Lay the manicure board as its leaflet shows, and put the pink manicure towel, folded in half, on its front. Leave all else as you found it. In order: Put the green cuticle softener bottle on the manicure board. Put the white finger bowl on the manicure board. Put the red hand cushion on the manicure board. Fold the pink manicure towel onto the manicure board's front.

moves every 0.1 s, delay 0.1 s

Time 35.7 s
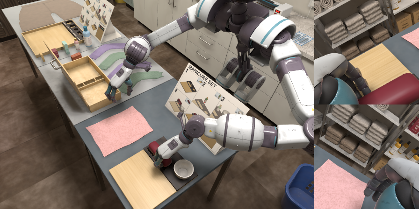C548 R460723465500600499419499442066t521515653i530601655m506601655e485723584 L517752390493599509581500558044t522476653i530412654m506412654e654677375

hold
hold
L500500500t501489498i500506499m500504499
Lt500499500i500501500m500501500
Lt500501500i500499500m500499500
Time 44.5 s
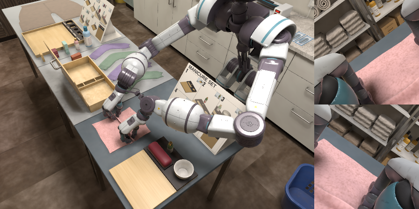C548 R446761461498600499421498439003t522535653i530558653m506559653e493734588 L471762426498600499585503552004t522467653i529443653m506442653e597689388

R499475497m500497499 L497474500t501488497i500507497m500502499
R499471498e490488495 L497470500t501488497e497484496
R498464498t501516496 L497465499e497479496
R497459497 L496459498i499507497e498476495
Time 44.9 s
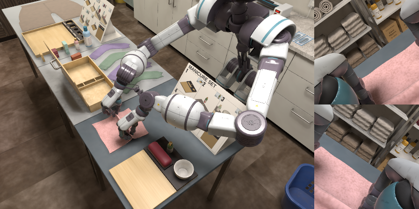C548 R446752460498600498421497439002t521535653i529556653m506558653e491731586 L470753426497600499585503552002t522465653i530442653m506442653e597685387

R497455496 L497456496
R498457494 L499456494
R503458488 L503458489
R510462480 L510463482e514479491
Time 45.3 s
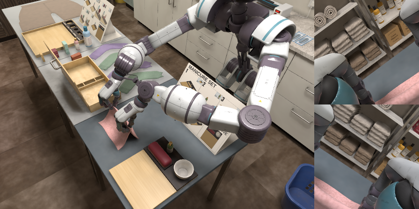C548 R445735459498600498421497439001t521535653i529556653m506558653e486724582 L469736424497600499585503552002t522465653i529442653m506442653e596676385

R520471470500499500500 L520471472e526482487
R527481463 L528481463e536487485
R532491458 L533492458500499500500e541494486
R533496457 L534497457e545496487
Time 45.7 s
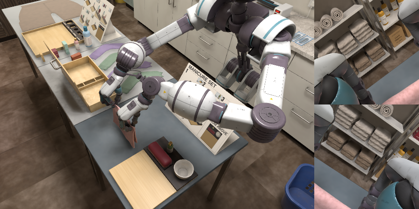C548 R452723448498600498421497438001t521535653i529556653m506558653e483720568 L476723414497600498585503552002t522465653i529442653m506442653e606669380

R534500457500499500500 L534499458e544497489
R534501458 L534500459501499499500e544497491
R534500458500499501500 L534500459e543497493
R533499458500499501500 L535500458e542497495
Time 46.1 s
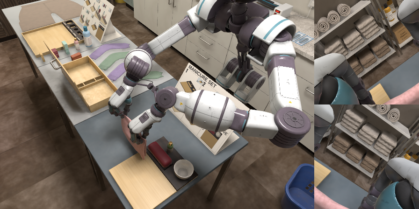C548 R465722430498600498422498438001t521535653i529556653m506558653e487720551 L490723396497600499585503553002t522465653i529442653m506442653e624668375

R534501458500499500500e511494461 L536502458500499500500e542497496
R534500458e504483465 L534500458e541496498
R534500458500499500500e505481466 L534500459500499500500e539496499
R532499459e512487464 L534500460e537496501
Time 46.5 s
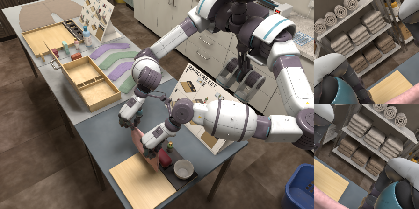C548 R479722412498600499422498437001t522535653i529556653m506558653e490716535 L504723379497600499584503554002t522465653i529442653m506442653e642666373

R530500463499499500500e516494466 L531500463e532497501
R525500469 L525500469500499500500e526499502
R515500482 L514500482e514498501
hold
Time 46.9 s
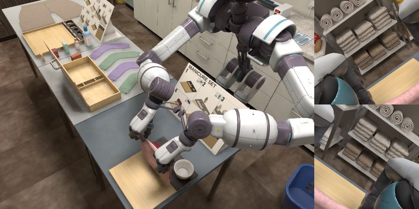C548 R491722397498600499423498436001t522535653i529556653m506558653e496712521 L516723363497600499584503555002t522465653i529442653m506442653e655665373

hold
hold
hold
hold
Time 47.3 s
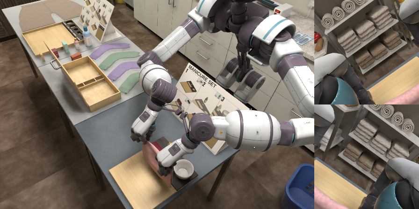C548 R492722395498600498423497436001t522535653i529556653m506558653e496712519 L517723362497600498583503555002t522465653i529442653m506442653e656665373

R501500499 L502500499
hold
R500500500 L501500500
hold
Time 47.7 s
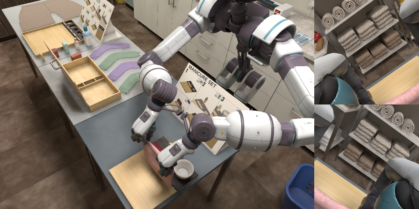C548 R492722395498600498423497436001t522535653i529556653m506558653e496712519 L518723361497600498583503555002t522465653i529442653m506442653e657665373

hold
hold
hold
R495508496 L495508496
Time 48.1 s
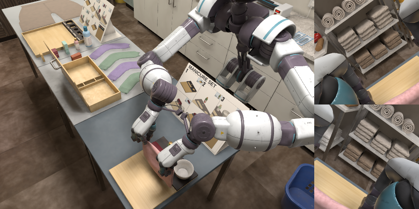C548 R492722395498600498423497436001t522535653i529556653m506558653e496712519 L518723362497600498583503555002t522465653i529442653m506442653e657665373

R490516492 L489517492
R486523490 L486523489
R485524489 L484523488
R485524489 L485523488
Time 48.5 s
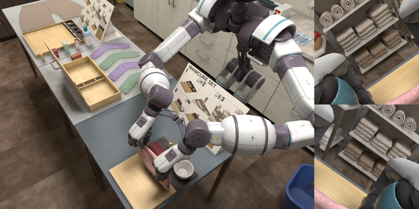C548 R488728392498600499423498436001t522535653i529556653m506558653e497713519 L513729358498600499583503555002t522465653i529442653m506442653e653667373

R485523489 L486523488
R485522489 L486522488
R485522488 L485523488e482507501
R484522488 L483522487
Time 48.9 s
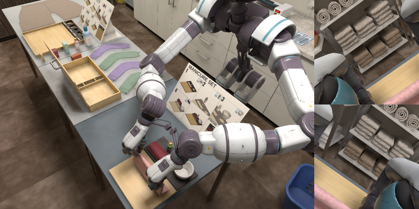C548 R482738387498600499423498436001t522535653i529556653m506558653e499715517 L507739354498600499583502555002t522465653i529442653m506442653e646671373

R483521488 L483521486
R483522488 L484522487
R483521487e503497492 L483521487
R483520487 L483519486
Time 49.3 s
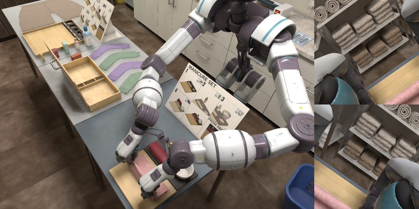C548 R475747382498600499423498436001t522535653i529556653m506558653e502714515 L500748348498600499583502555002t522465653i529442653m506442653e638675374

R482520487 L483520486
R483518487 L483519487
R485516488e502491490 L485517489e480506504
R491510493e498492495 L491510493
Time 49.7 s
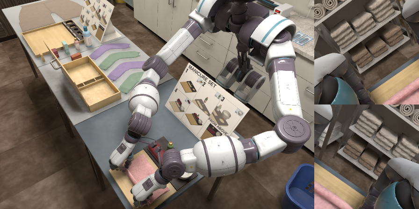C548 R468755377498600499423498436001t522535653i529556653m506558653e504712510 L493756343498600499583502555002t522465653i529442653m506442653e629679376

hold
hold
hold
hold
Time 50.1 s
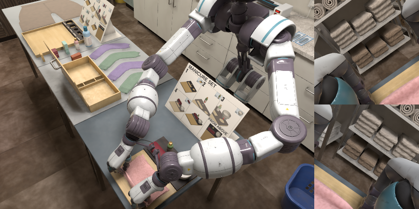C548 R466756376498600498423497436001t522535653i529556653m506558653e503710509 L492757342498600499583503555002t522464653i529442653m506442653e626680376

R499501500
R498501500 L498500500
hold
R498500500 L498500500
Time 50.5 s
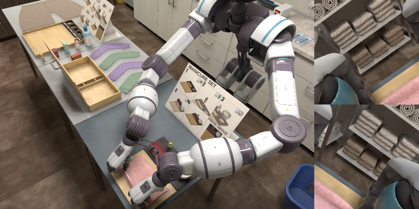C548 R466757376498600498423497436001t522535653i529556653m506558653e503710509 L491757342497600499583503555002t522464653i529442653m506442653e626680377

hold
hold
hold
Ri500496499m501499500 Li500506497m500501499
Rt501510498i500505501m500507501 Lt501493499i500496501m500493501
